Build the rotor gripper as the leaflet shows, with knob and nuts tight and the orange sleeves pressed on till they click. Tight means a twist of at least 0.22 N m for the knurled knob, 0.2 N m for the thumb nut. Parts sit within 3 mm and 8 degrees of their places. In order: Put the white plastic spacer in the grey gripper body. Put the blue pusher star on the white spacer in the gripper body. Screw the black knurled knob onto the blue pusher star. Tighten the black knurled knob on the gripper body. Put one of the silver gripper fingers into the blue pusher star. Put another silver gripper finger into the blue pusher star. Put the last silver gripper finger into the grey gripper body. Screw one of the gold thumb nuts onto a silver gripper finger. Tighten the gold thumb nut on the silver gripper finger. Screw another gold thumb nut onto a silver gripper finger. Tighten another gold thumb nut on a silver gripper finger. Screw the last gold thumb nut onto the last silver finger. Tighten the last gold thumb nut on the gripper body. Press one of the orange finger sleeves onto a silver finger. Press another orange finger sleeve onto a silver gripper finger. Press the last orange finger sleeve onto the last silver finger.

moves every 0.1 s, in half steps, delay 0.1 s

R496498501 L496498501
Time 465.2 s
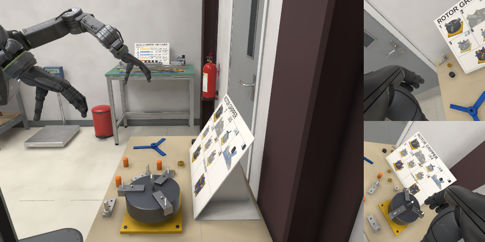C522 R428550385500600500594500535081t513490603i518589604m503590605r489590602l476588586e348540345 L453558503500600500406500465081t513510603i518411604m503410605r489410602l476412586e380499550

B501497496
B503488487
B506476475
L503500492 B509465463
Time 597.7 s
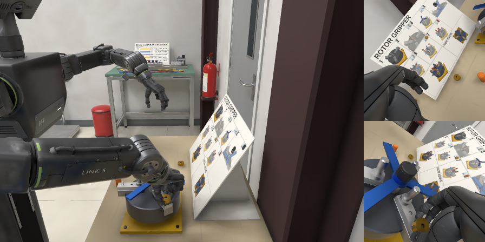C522 R488607381500600500550500587017t513522604i521551605m504553605r492534552l483533548e420541318 L472582493500600500409500541055t513495604i520427606m506427605r492466556l482467550e404538562

R500496500500536500500r500500498l500500498
R500498500500540500500t505537482i497482492m500482491r500500498
R501498499500540500500t507540478i497480491m500480489r499500498l500500498
R501498499500540500500t509542476i496479490m498478488r499501498e497484500
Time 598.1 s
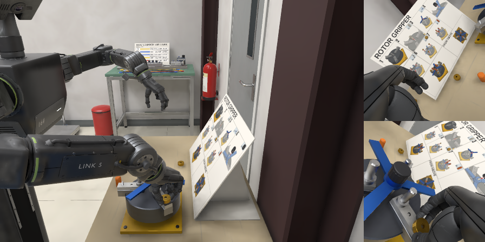C522 R488607381499600500565500576018t510522604i520551605m506553605r492534550l483533545e419539318 L472582493500600500409500541055t513495604i520427606m506427605r492466556l482467550e404539562

R500498500500540500500l500501499 Le501494499
R501498499500540500500i496481491m496478487r500501499l500501499
R501498499500540500500
R501498499499540499500t514542476m498477487r500501499l500501499
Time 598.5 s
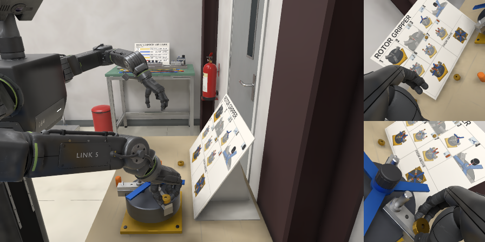C522 R488607381499600500581500558016t507522603i523548604m506553605r491535548l482534544e419536318 L472582493500600500409500541055t513495604i520427606m506427605r492466556l482467550e404538562

R501496499499540499500
R500496500499540499500
R500496500501540499500t516541476i492483491
R501496499501540499500t518541475m498477487
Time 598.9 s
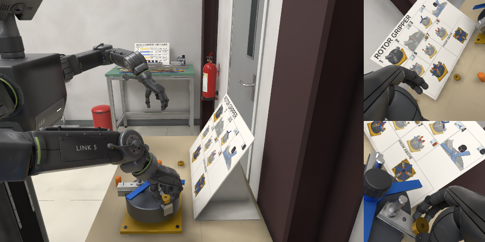C522 R488607380500600500593500537014t505523603i525547604m506553605r492536547l482535543e420537318 L472582493500600500409500541055t513495604i520427606m506427605r492466556l482467550e404538562

R501496499500540500500
R500496497500538500500
R499496499499532499500t518543474i499478489m499480488
R499496499499524499500
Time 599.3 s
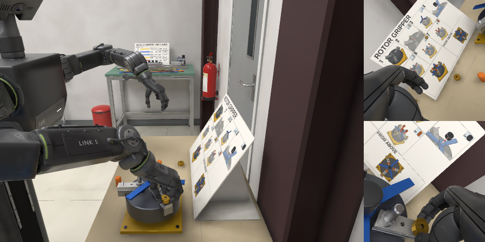C522 R488607380500600501599500517017t506522603i517551605m505552605r492536547l482535543e421539319 L472582493500600500409500541055t513495604i520427606m506427605r492466556l482467550e404538562

R499498501499518501500
R499498501499514501500
R499498501500500500500t518543474i497477489m500482490
hold
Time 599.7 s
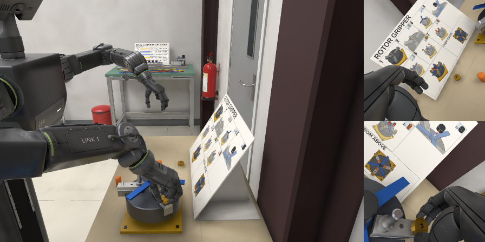C522 R488607380500600500600500502016t508522604i519551605m504551604r492536547l482535543e423539320 L472582493500600500409500541055t513495604i520427606m506427605r492466556l482467550e404538562

hold
hold
hold
Ri496478489 L503502503
R497496503t510523493i498489496m499491496 L521512510500498500500
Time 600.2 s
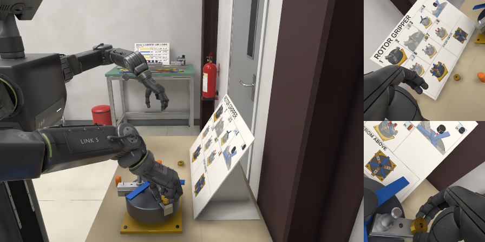C522 R488607380501600501600499504017t509522604i520551605m506551604r492536547l482535543e422539320 L472582493500600500409500541055t513495604i520427606m506427605r492466556l482467550e404538562

Rt500499500i499500500m500499500 L545526518500496500500
Ri499501500m500501500 L572542525500494500500
R497496503t501499500i499502500m500501500 L587550530500494500500
Rt501499500i500502500m500501500 L596554533499492499500
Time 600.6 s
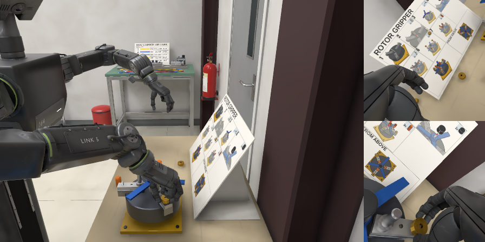C522 R488607380501600501600499504020t508520604i520552605m505552605r492536547l482535543e422539320 L477585495500600500408500540055t513495604i520427606m506427605r492466556l482467550e407538561

Rt501498499i500503499m500502499 L598556533500492497500
R497496500t503494500i500508500m500509500r500498502l500499502 L600558535500492497500e560510467
R497492500t503490500i500513500m500517499r500499505l500498504 L600558535500492497500
R499482499499498501500t503490500i500513500m500515500r500500504l501498504 L600556535500492497500
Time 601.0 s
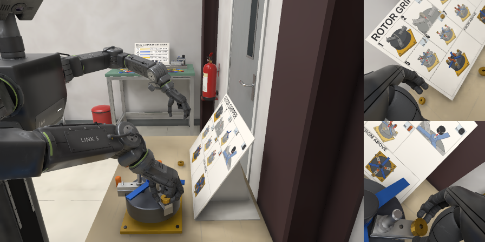C522 R488606380501600501600499504027t509517604i520557605m505557605r492535548l482534543e422539320 L497597501499600499406499535055t513495604i520427606m506427605r492466556l482467550e417541556

R497468497499494501500t502494500i500509500m500508500r500500503l500500502 L598556533503492497500
R488452487499484501500l501500501 L598558533503492497500
R474438473500474500500r500500502l500500501 L596562530501492496500
R460434455500466500500r500500502 L589568529500492497500
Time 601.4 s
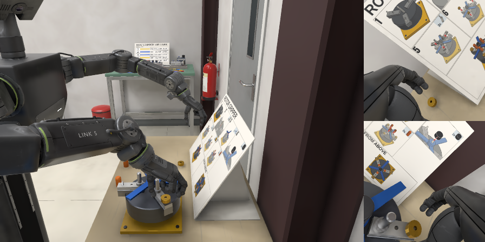C522 R488601380500600500600500508050t512508604i520570605m506571605r492534552l482533547e420537319 L515607507499600500405499531055t513495604i520427606m506427605r492466556l482467550e428544548

R450432445500462500500l500500501 L574572526500492497500
R446436441500462500500r500500502l501500501 L551568518500492497500
R449440444500464500500l501500501 L528558512
R456452454500472500500l500500502 L513536504501496496500
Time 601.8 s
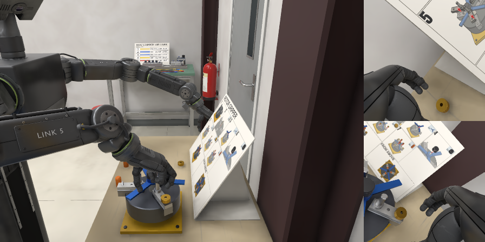C522 R480590371500600500596500529051t513507604i520571605m505571605r492534554l482533548e404538311 L529620512499600499404499527055t513494604i520427606m506427605r492466556l482467550e438553538

R467462465500478500500
R479478478
L499500501
R496496499500498503500
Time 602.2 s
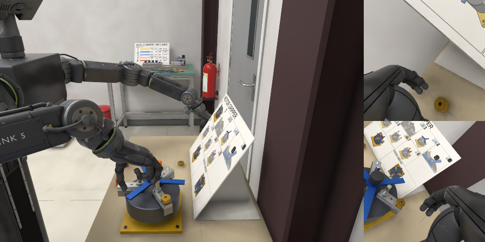C522 R474583364501600500590499543051t513507604i520571605m505571605r492534555l482533550e393541308 L531624512500600500403500525055t513495604i520427606m506427605r492466556l482467550e439556535

hold
hold
hold
R497500500
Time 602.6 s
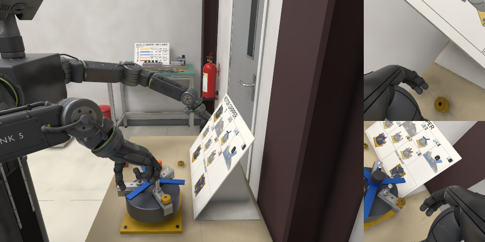C522 R474582364500600500590500543051t513507604i520571605m505571605r492534555l482533550e393541308 L531625513500600500403500525055t513495604i520427606m506427605r492466556l482467550e439556535

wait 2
R499500499 L496498499e507494496
hold
R497500500
hold
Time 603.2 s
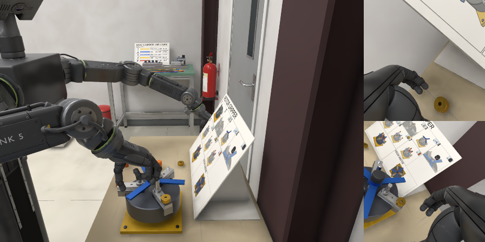C522 R474583363500600500590500543051t513507604i520571605m505571605r492534555l482533550e393541308 L531625512500600500403500525055t513495604i520427606m506427605r492466556l482467550e440555535

L499498501
hold
L499504499t500495500i500503499m500505500
L499512493
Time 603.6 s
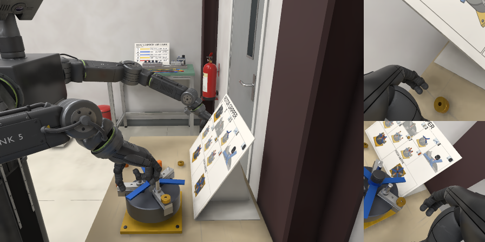C522 R474583363500600500590500543051t513507604i520571605m505571605r492534555l482533550e393541308 L531625512500600500403500525055t513495604i520427606m506427605r492466556l482467550e440555535

L502520490501500501500t500495500i500504500m500505500
L502528490t500495500i500506500m500505500
L500530492m500505500
L499528496t500496500i500505500m500505500
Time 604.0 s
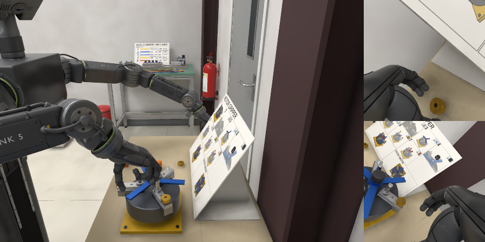C522 R474583363500600500590500543051t513507604i520571605m505571605r492534555l482533550e393541308 L531627511500600500403500525046t513489604i520431605m505432605r492466556l482467550e441557533

L497520497t500496500i500505500m500505500
Lt500496500m500505500
Lt500496500i500504500m500505500
Lt500496500i500504500m500505500
